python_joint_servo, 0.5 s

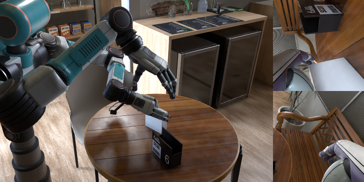R joints 113 37 -76 95 -107 93 -125, 601 -119 1124, 0 0 -100, 100 0 0, 93, tips 15 -10 122, 21 103 119, 4 105 123, -13 105 119, -28 101 98. L joints 69 45 -82 122 7 -93 26, 557 187 840, 38 69 -62, -87 49 0, 93, tips 11 19 118, 23 -119 112, 4 -120 119, -8 -28 65, -17 -31 56. Torso joints 305. Camera 718 -816 1505, -21 85 -48, 97 23 0
right.servo_j([1.972, 0.641, -1.320, 1.650, -1.859, 1.618, -2.176])
right.gripper.move(0.093)
right.move_thumb(0.015, -0.010, 0.122)
right.move_index(0.021, 0.103, 0.119)
right.move_middle(0.004, 0.105, 0.123)
right.move_ring(-0.013, 0.105, 0.119)
right.move_little(-0.028, 0.101, 0.098)
left.servo_j([1.200, 0.780, -1.423, 2.138, 0.113, -1.624, 0.456])
left.gripper.move(0.093)
left.move_thumb(0.011, 0.019, 0.118)
left.move_index(0.023, -0.119, 0.112)
left.move_middle(0.004, -0.120, 0.119)
left.move_ring(-0.008, -0.028, 0.065)
left.move_little(-0.017, -0.031, 0.056)
torso.move(0.305)

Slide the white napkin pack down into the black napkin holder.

left.servo_j([1.217, 0.866, -1.301, 2.129, 0.404, -1.465, 0.492])
left.move_middle(0.005, -0.120, 0.119)
left.move_ring(-0.008, -0.029, 0.063)
left.move_little(-0.016, -0.031, 0.057)
